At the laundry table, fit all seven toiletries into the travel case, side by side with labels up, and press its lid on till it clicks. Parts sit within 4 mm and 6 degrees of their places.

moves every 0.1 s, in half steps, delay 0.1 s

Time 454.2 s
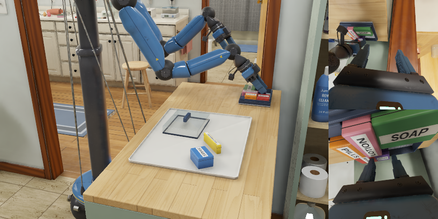C523 R614636633564574478532500595041e498612641 L586605690554577465555500584070e495609731

R500496500
R498480499
R496460495
R480456474499504502500
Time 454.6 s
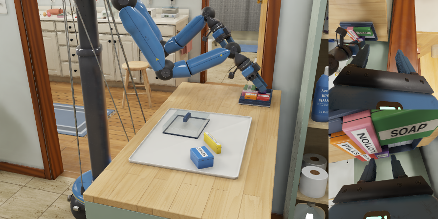C523 R613633632564574478532500595041e499612641 L586605690554577465555500584070e495609731

R462462447499508502500
R447478425500514500500
R441494414502518501500
R439500411502520501500
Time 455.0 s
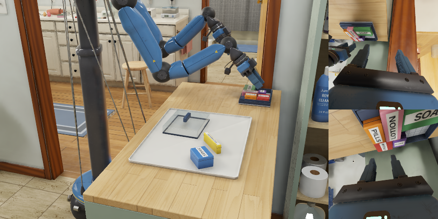C523 R604627620562574473540500592041e495613638 L586605690554577465555500584070e495609731

R436500411500520500503
R436500411498522499500
R436500411498524499500
R436500411499524502500
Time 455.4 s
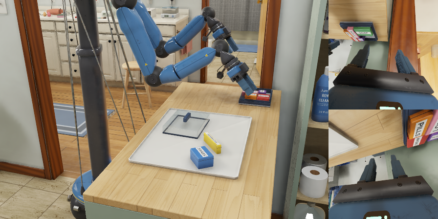C523 R590627600557574464554499584041e486617634 L586605690554577465555500584070e495609731

R437500410499524502503
R439500411500526500495
R436500411500526500500
R435498413499526502500
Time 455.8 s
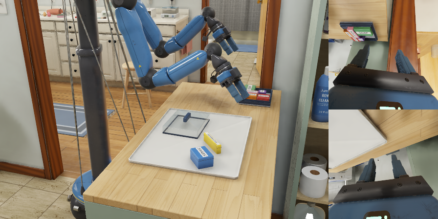C523 R578627582550574456567499574044e480619631 L586605690554577465555500584070e495609731

R435498413499526502504
R436500411500526500500
R436500411500524500500
R435500413500524500500
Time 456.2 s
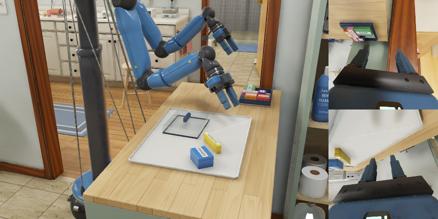C523 R562627560539575446581499558038e477619627 L586605690554577465555500584070e495609731

R435500413499524502500
R435500413499522502500
R437498414498520499500
R442502417498518499500
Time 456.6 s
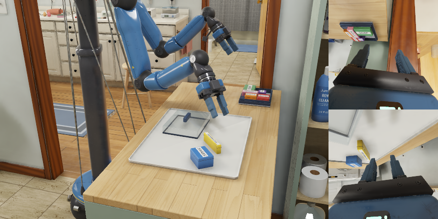C523 R547627541529575440590500543038e476619623 L586605690554577465555500584070e495609731

R449508421499516502500
R468512440499512502500
R487516462500508500500
R497512482
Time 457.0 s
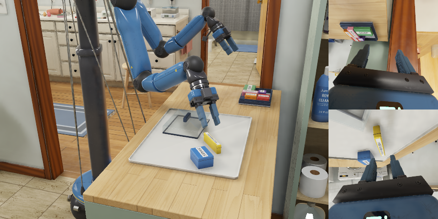C523 R538629525522575437594500534038e476617617 L586604690554577465555500584070e495609731

hold
hold
hold
hold
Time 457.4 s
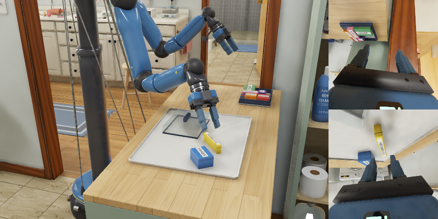C523 R538630524522575437594500533038e476617616 L586605690554577465555500584070e495609731

hold
R502512497
R502524492500502500500
R503530488
R503532488
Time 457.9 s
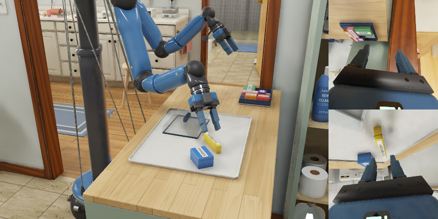C523 R538633523522575437595500532038e476617616 L586605690554577465555500584070e495609731

R503528490
R502522492
hold
R500502500
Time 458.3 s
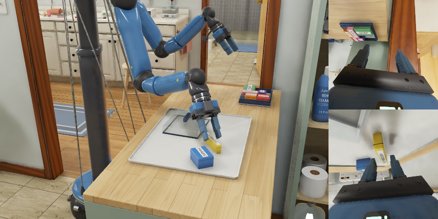C523 R539640521521575437595500532038e476617616 L586605690554577465555500584070e495609731

R500500500500500500462
hold
hold
hold
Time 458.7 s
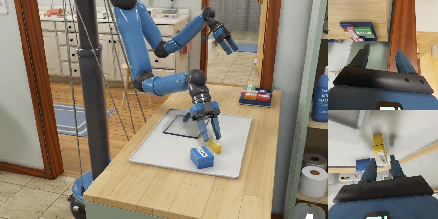C523 R539640520521575437595500532030e476617616 L586605690554577465555500584070e495609731

hold
hold
R500496500500498500500
R502478501500492500500
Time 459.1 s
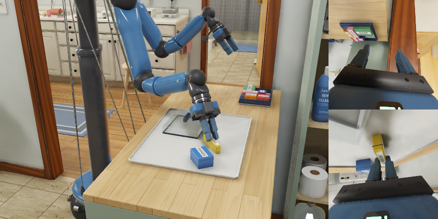C523 R539640520521575437595500532016e476617616 L586605690554577465555500584070e495609731

R504458505500486500500
R516442521500478500500
R529436538500470500500
R543456553500466500500
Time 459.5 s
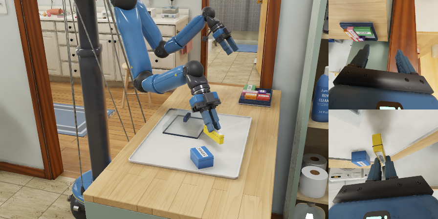C523 R541632522528575440591500542016e476617615 L586605690554577465555500584070e495609731

R552480565500464500500
R553496571500462500500
R551498567501462498500
R547500565501464498500
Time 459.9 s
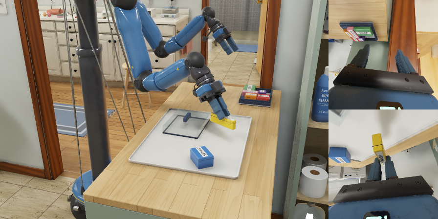C523 R553626538545575451573501568016e477617618 L586605690554577465555500584070e495609731

R546500564500464500500
R547500562500464500500
R545498561500464500500
R543498560500464500500
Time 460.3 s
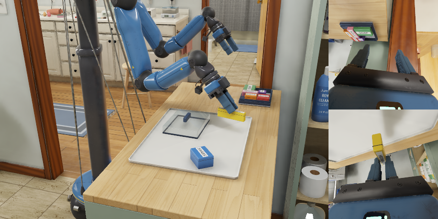C523 R563626552557574465552500585016e477618620 L586604690554577465555500584070e495609731

R542498559503462499500
R539500560503462499500
R539500560500464500500
R539500560500464500500
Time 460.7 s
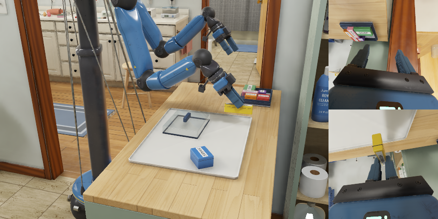C523 R573626565564575483526500597016e479617620 L586605690554577465555500584070e495609731

R540500558500464500500
R538498557500464500500
R537498559501464498500
R537500559501464498500
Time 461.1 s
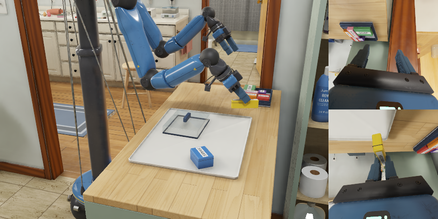C523 R582626579567575501498500600016e483616620 L586605690554577465555500584070e495609731

R535498558500464500500
R535498558500464500500
R537498559500462500500
R537500559502464501500
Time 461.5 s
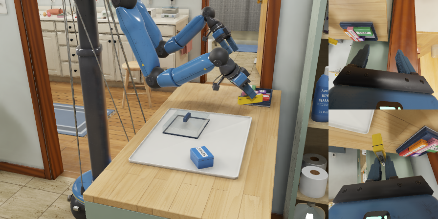C523 R590626592564574519471500596016e488614619 L586605690554577465555500584070e495609731

R536500561502464501500
R536498561500464500500
R536498561500464500500
R536498561500464500500
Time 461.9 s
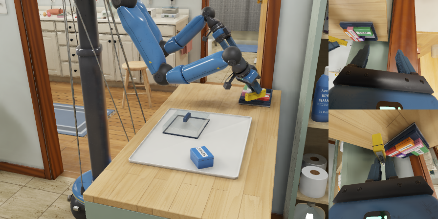C523 R598626605556575537445500584016e497610618 L586605690554577465555500584070e495609731

R537498564500464500500
R538498566500464500500
R540498566500464500500
R543500569500464500500
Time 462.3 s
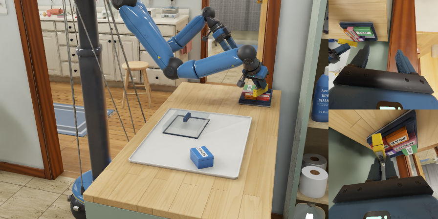C523 R607626620543575551424500565016e508603618 L586605690554577465555500584070e495609731

R543500572501464498500
R545498573501466498500
R544498570500470500500
R535502555498476499500
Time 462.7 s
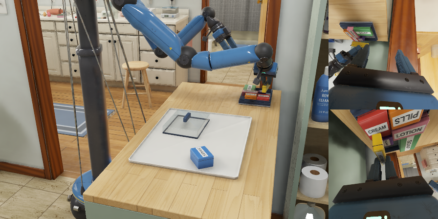C523 R617626636528574561409500542016e522592620 L586605690554577465555500584070e495609731

R523506537498484499500
R509504517
hold
hold
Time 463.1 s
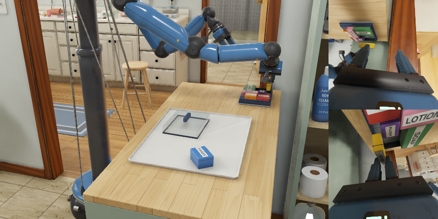C523 R621627643522575563405500533016e530582623 L586605690554577465555500584070e495609731

hold
R503506499
R504512500500498500500
R503518499
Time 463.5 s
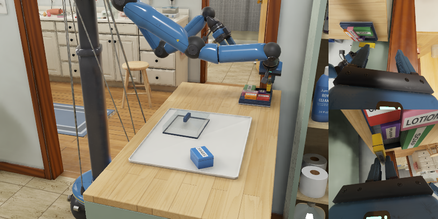C523 R622628642522575563405500533016e530582622 L586605690554577465555500584070e495609731

R499524497
R497520498
R495514497
R497514498
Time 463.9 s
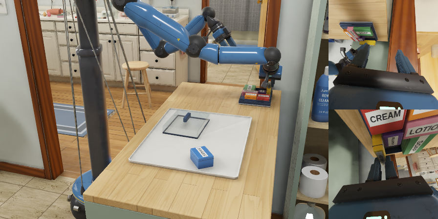C523 R621633642521575563405500532016e531581622 L586605690554577465555500584070e495609731

R498516499
R500516500
R503516499
R503516499
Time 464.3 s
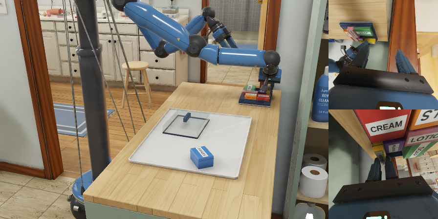C523 R621636642521574563405500532016e531580622 L586605690554577465555500584070e495609731

R500514500
R500510500
R500506500
hold
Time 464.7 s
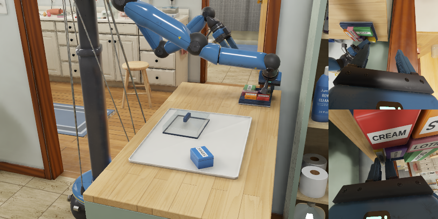C523 R621639642521575563405500532016e533578622 L586605690554577465555500584070e495609731

hold
R500500500500500500515
R500500500500500500507
hold
hold
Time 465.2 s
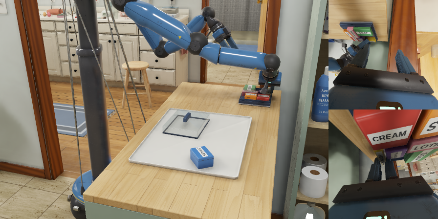C523 R621639642521575563405500532016e533578622 L586605690554577465555500584070e495609731

hold
R500498500
R500494500
R500478500
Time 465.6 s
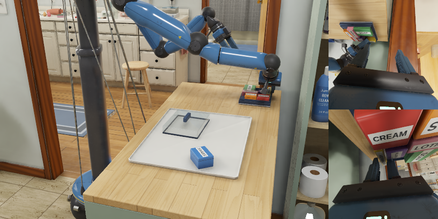C523 R622639642521575563405500532023e533577622 L586605690554577465555500584070e495609731

R498460496500502500500
R484444479500506500504
R469444458500512500505
R454464436502522501500
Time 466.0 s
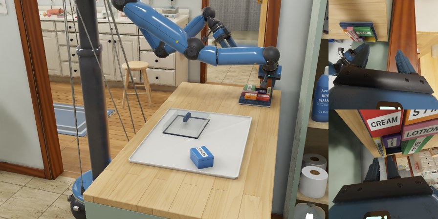C523 R620630639524575562406500535023e529583621 L586605690554577465555500584070e495609731

R446488419502532501508
R445500416502536501500
R448500418501536498503
R452500423500536500500
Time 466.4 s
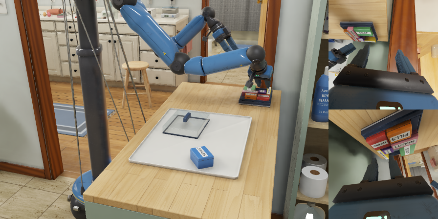C523 R608627621538575555418500557034e515598618 L586605690554577465555500584070e495609731

R455502427502538501503
R456500430502538501500
R456500430500536500500
R457500431500536500500
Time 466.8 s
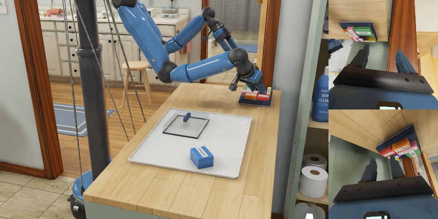C523 R598627605552574542437500578037e501607616 L586605690554577465555500584070e495609731

R458500433500536500505
R460500434500536500500
R460500437500536500500
R460500437500536500500
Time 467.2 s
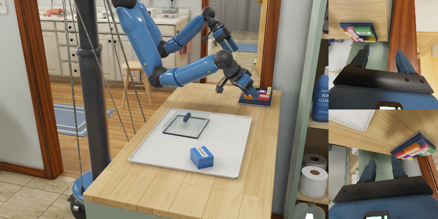C523 R589627590562574526461500592042e492612616 L586605690554577465555500584070e495609731

R459500436500536500505
R459500436500538500500
R459500436499538502500
R460500437497536501500
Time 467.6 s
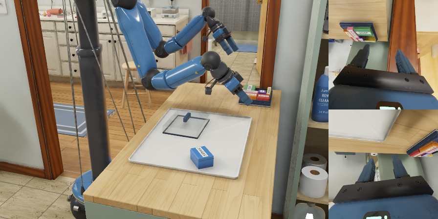C523 R580627576567574508489499599047e484615617 L586605690554577465555500584070e495609731

R459500436500536500505
R459500436500536500500
R458500438500536500500
R456500437500538500500
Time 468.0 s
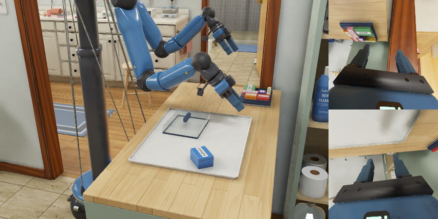C523 R571627562566574489517500599052e479617618 L586605690554577465555500584070e495609731

R457498435498538499505
R454500436498536499500
R454500436499536502503
R453500435499538502500
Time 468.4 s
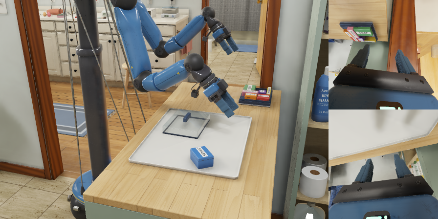C523 R560627547561574471544500590060e476618618 L586605690554577465555500584070e495609731

R452500432500538500500
R450500431500536500500
R449498433500536500505
R447498432500538500500
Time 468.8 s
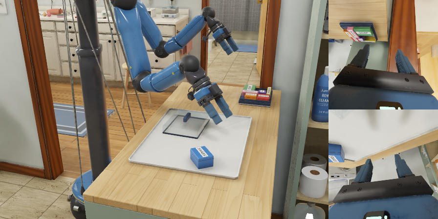C523 R551627534551574457565500576060e475617616 L586605690554577465555500584070e495609731

R444498425499538502504
R443500424499536502500
R439500422498536499503
R440500421498536499500
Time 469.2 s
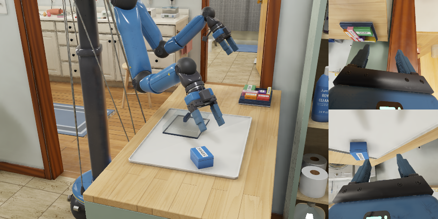C523 R537627516535574443586500552072e476616611 L586605690554577465555500584070e495609731

R445502421500532500500
R463502436500524500500
R482504457499516502500
R494502478499508502500
